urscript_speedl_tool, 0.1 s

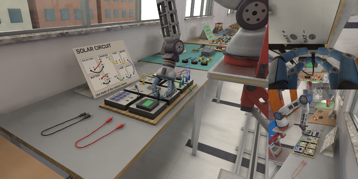R 126 389 873, -27 88 -39, 84 2 -54, 22, tips 18 -20 130, 18 18 128, -18 11 145, -18 -12 145. Base. Camera 451, 0 37 93, 100 1 0

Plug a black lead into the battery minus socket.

speedl(in_tool([0.000, 0.000, 0.000, 0.00, 0.00, 0.00]), a=5)
rq_move(210)
set_thumb([0.000, 0.000, 0.000])
set_index([0.000, 0.000, 0.000])
set_middle([0.000, 0.000, 0.000])
set_ring([0.000, 0.000, 0.000])
set_base([0.000, 0.000, 0.00])
